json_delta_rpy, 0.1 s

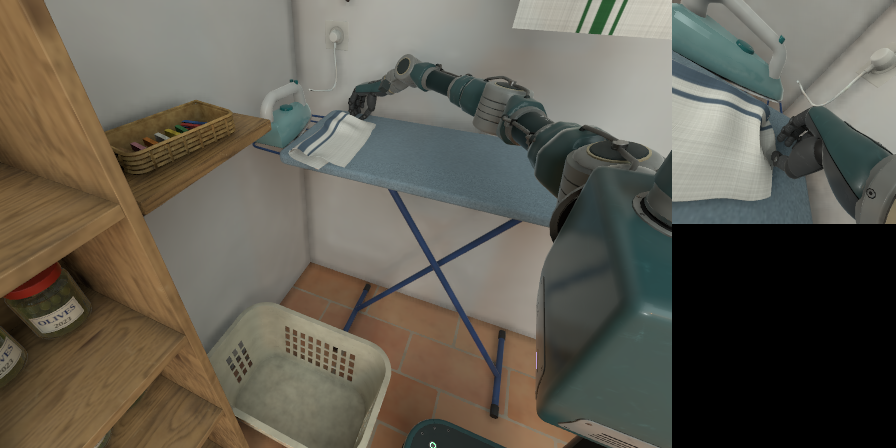R 611 -693 898, 29 -5 -96, 94 -18 29, 17, tips 19 33 123, 21 65 125, 4 65 125, -12 62 122, -27 64 109. Camera 221 311 1320, 33 -70 -63, -91 -42 0

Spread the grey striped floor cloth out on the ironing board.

{"arm": {"position": {"x": 0.5, "y": 7.6, "z": 1.1}, "rotation": {"roll": 0.6, "pitch": 0.5, "yaw": 2.7}, "grip": 0.30, "thumb": {"thumb_x": -0.7, "thumb_y": -1.5, "thumb_z": 0.5}}}
